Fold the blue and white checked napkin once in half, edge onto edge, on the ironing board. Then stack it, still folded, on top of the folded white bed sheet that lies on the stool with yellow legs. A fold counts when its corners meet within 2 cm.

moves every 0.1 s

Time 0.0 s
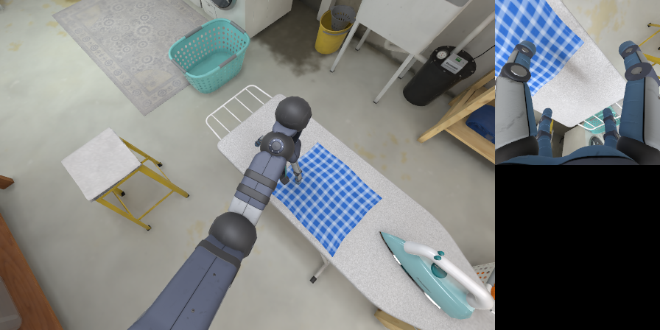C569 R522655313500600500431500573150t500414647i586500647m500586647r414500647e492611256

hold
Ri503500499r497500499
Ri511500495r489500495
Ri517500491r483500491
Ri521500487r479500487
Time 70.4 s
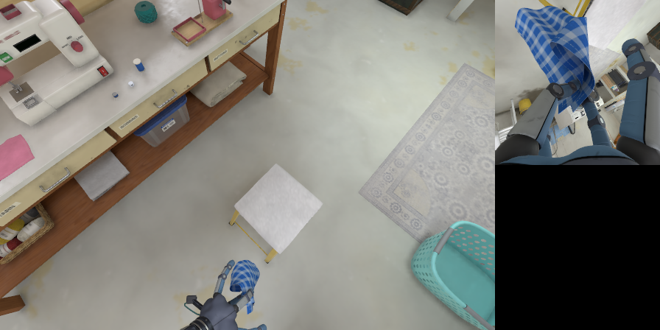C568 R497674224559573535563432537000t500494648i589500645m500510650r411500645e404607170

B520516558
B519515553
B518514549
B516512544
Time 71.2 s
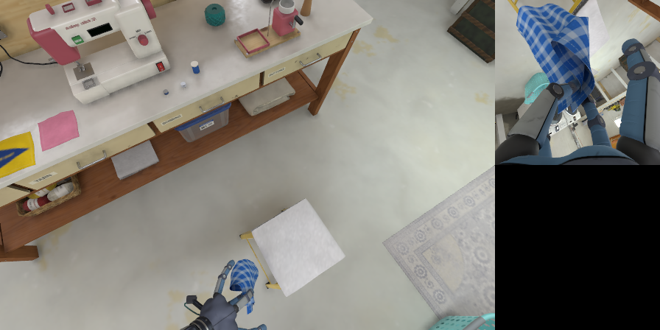C569 R498674221560573532564432534000t500494648i589500645m500510650r411500645e404607171

B506505517
B504503511
B502501505
hold
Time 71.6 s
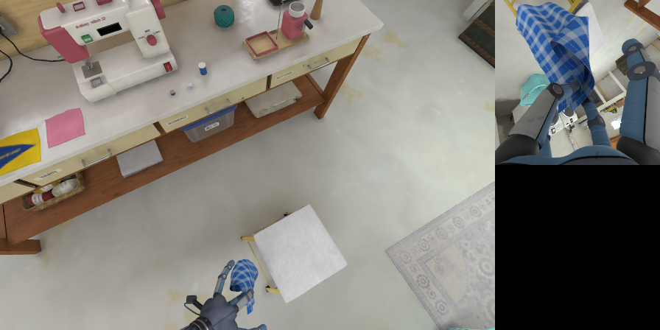C569 R500677220560573533564432535000t500494648i589500645m500510650r411500645e407610168

hold
hold
hold
hold
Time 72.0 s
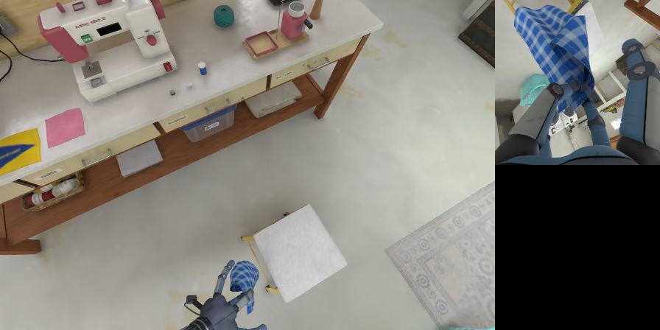C569 R500677220560573533564432535000t500494648i589500645m500510650r411500645e407610168

hold
hold
hold
hold
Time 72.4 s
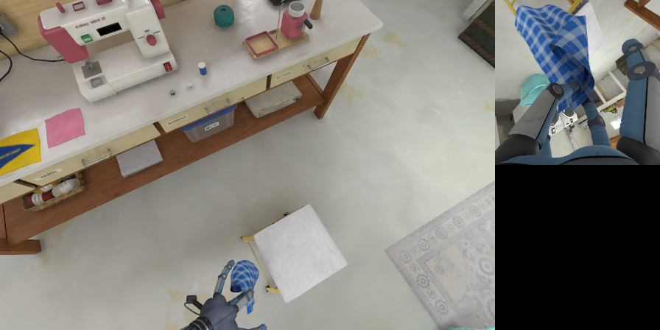C569 R500677220560573533564432535000t500494648i589500645m500510650r411500645e407610168

hold
hold
hold
hold
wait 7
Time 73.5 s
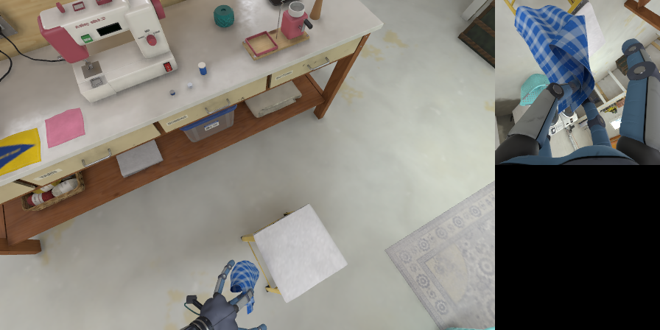C569 R500677220560573533564432535000t500494648i589500645m500510650r411500645e407610168

R512502498497501499500
R524505497495503498500
R533508499494504499500
R537510501494503500500
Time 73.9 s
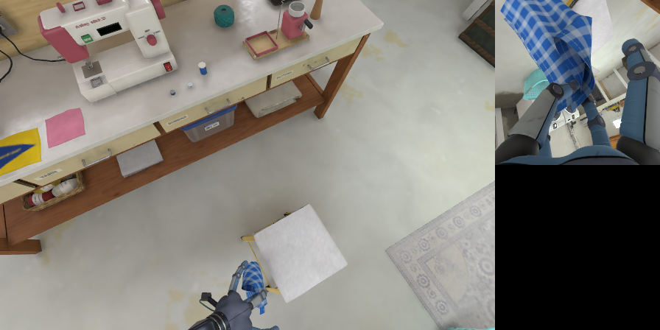C569 R511679219562574525564433538000t500494648i589500645m500510650r411500645e410617177

R540512505496502501500
R538513507498502502500
R537514512499501502500
R534516516500500503500
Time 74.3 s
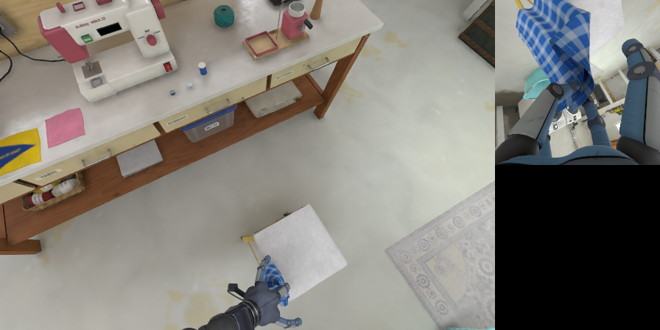C569 R526685222561576522566436538000t500494648i589500645m500510650r411500645e425630185

R528516523502499504500
R521516529503498504500
R517517532504498505500
R516519533504498505500
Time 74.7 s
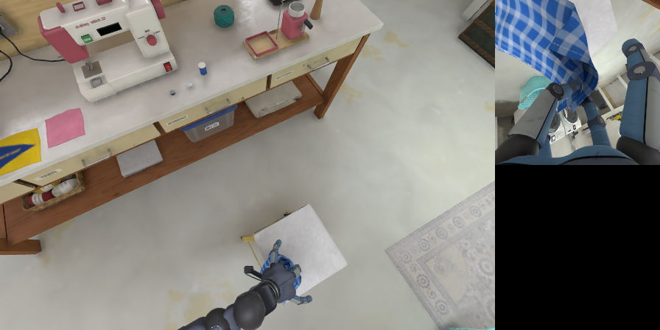C569 R537694236555579527570439537000t500494648i589500645m500510650r411500645e441637189

R517522531503498504500
R518525527502499504500
R517528524501499503500
R516530522500499503500
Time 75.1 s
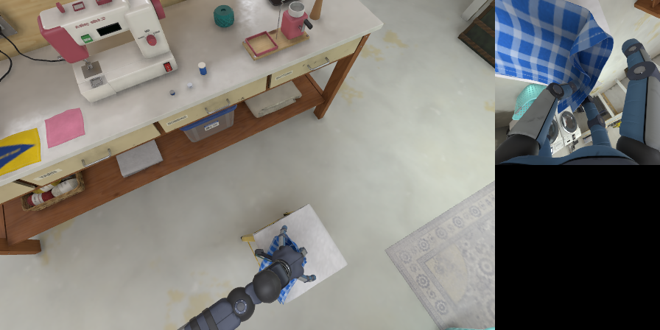C569 R544704247551581530572441537000t500494648i589500645m500510650r411500645e456640195

R517530520
R521528519500500502500
R526525516499500503500
R531520514
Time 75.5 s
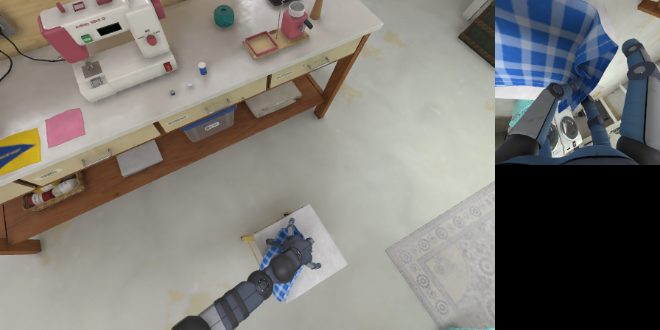C569 R556718256548583529574444537000t500494648i589500645m500510650r411500645e471641204

R536515511498500502500
R538512507497500502500
R539510508497501501500
R534512509
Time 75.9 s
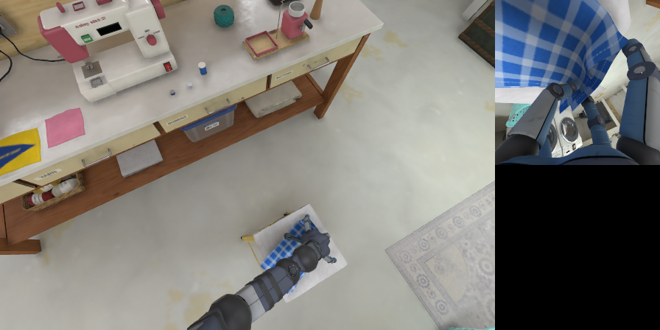C569 R572724260547585526575447539000t500494648i589500645m500510650r411500645e491635215

R526509509499500500500
R517507506
R507505503
hold
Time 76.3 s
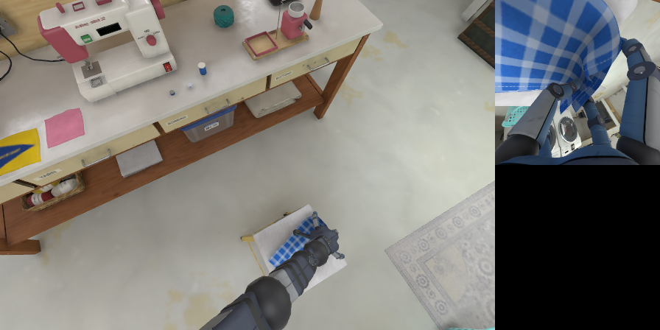C569 R579723265547584526575446539000t500494648i589500645m500510650r411500645e510621227

hold
hold
hold
hold
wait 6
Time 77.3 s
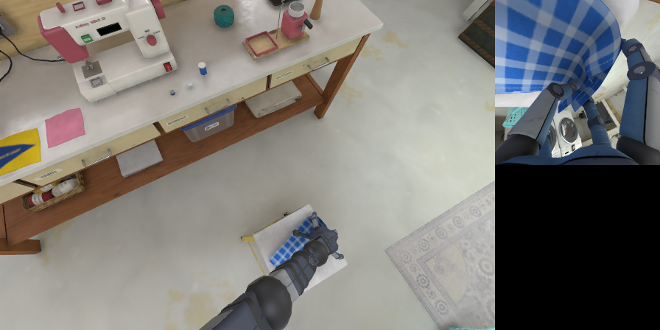C569 R579726263546585525575447539000t500494648i589500645m500510650r411500645e510623225

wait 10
Rt500513492i503500499m500478486r497500499
Rt500502496i511500495m500491492r488500494
Rt500490498i521500488m500505495r485500492
Rt500486499i518500488m500510497r482500489
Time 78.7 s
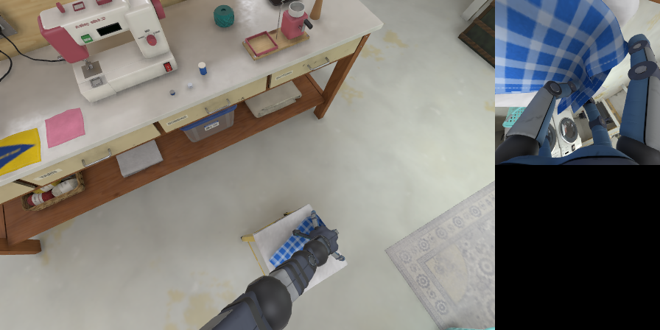C569 R579726263546585525575447539000t500494647i596500642m500510649r404500642e510623225

Rt500485501i515500489m501512499r485500489
Rt500492501i505500496m501509501r490500492
Rt500498500m500503500
Rt500501500i504500496r496500496
